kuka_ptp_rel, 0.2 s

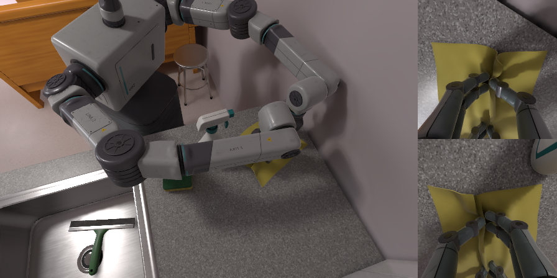R joints 116 22 -105 64 -74 87 60, 671 -88 928, -2 1 -100, -94 35 2, 0, tips 0 -12 145, 12 4 147, -12 5 147. L joints 112 6 -102 41 -75 90 13, 715 29 928, -2 0 -100, 93 -36 -2, 0, tips 0 12 146, 12 -5 147, -12 -4 147. Torso joints 163. Camera 664 -423 1602, -23 41 -88, 88 47 -1

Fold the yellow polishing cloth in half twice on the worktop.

R: PTP_REL {A1 0.06, A2 0.05, A3 0.02, A4 0.09, A5 0.00, A6 0.03, A7 0.04}
R: SET_thumb({thumb_x 0.0, thumb_y 9.5, thumb_z -3.9})
R: SET_index({index_x 0.0, index_y -3.3, index_z -3.2})
R: SET_middle({middle_x 0.0, middle_y -4.5, middle_z -3.2})
L: PTP_REL {A1 0.05, A2 0.09, A3 0.02, A4 0.23, A5 -0.01, A6 -0.02, A7 0.13}
L: SET_thumb({thumb_x 0.0, thumb_y -7.5, thumb_z -3.1})
L: SET_index({index_x 0.0, index_y 5.9, index_z -2.3})
L: SET_middle({middle_x 0.0, middle_y 6.4, middle_z -2.3})
